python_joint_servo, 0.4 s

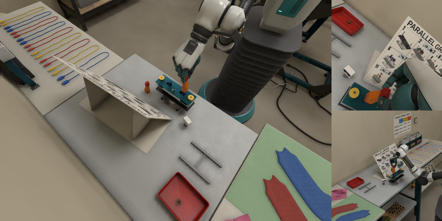R joints 64 5 82 -5 -102 11, 654 -296 197, 0 0 -100, 96 -29 0, 5, tips 15 32 124, 16 59 125, 7 45 63, -10 43 56, -22 42 51. Torso joints 249. Base. Camera 1043 -207 630, -46 -20 -87, -43 90 2
arm.servo_j([1.110, 0.089, 1.435, -0.096, -1.788, 0.184])
arm.gripper.move(0.005)
arm.move_thumb(0.015, 0.032, 0.124)
arm.move_index(0.016, 0.059, 0.125)
arm.move_middle(0.007, 0.045, 0.063)
arm.move_ring(-0.010, 0.043, 0.056)
arm.move_little(-0.022, 0.042, 0.051)
torso.move(0.249)
base.move(0.000, 0.000, 0.000)

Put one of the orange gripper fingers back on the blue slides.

arm.servo_j([1.074, 0.089, 1.455, -0.094, -1.765, 0.190])
arm.gripper.move(0.000)
arm.move_thumb(0.016, 0.046, 0.119)
arm.move_index(0.018, 0.046, 0.120)
arm.move_little(-0.021, 0.041, 0.051)
